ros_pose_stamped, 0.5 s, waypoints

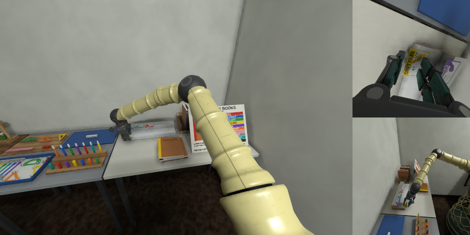R 958 -91 55, 37 -13 -92, 87 -30 39, 39. Base. Head -29 28. Camera 130 -45 607, 77 -43 -47, -48 -88 0
pose: {position: {x: 0.9581, y: -0.0907, z: 0.0545}, orientation: {x: 0.798, y: 0.569, z: 0.115, w: 0.161}}
gripper: {position: 0.0389}
base: {forward: 0.0000, left: 0.0000, turn_left: 0.000}
head: {pan: -0.505, tilt: 0.490}

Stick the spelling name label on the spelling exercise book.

pose: {position: {x: 0.9697, y: -0.0949, z: 0.0513}, orientation: {x: 0.800, y: 0.571, z: 0.106, w: 0.152}}
